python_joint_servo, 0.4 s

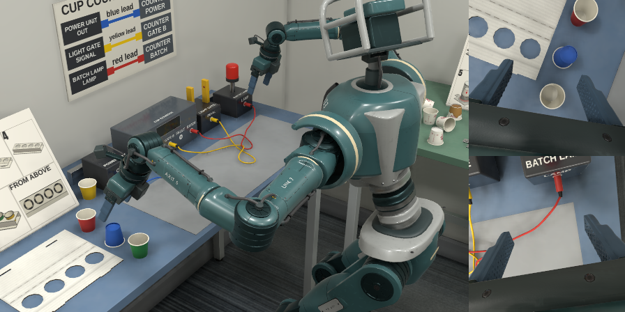R joints 114 51 -111 93 93 -73 40, 555 -290 138, 31 0 -95, 0 -100 0, 88. L joints 101 99 -87 106 84 -75 17, 416 535 153, 49 8 -87, 16 -99 0, 80. Torso joints 311. Base. Camera -502 1324 940, 51 -71 -49, -82 -58 -2
right.servo_j([1.996, 0.898, -1.942, 1.616, 1.629, -1.282, 0.696])
right.gripper.move(0.088)
left.servo_j([1.757, 1.725, -1.511, 1.858, 1.461, -1.311, 0.296])
left.gripper.move(0.080)
torso.move(0.311)
base.move(0.000, 0.000, 0.000)

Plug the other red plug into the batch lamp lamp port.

right.servo_j([2.050, 0.910, -1.908, 1.785, 1.639, -1.351, 0.836])
right.gripper.move(0.110)
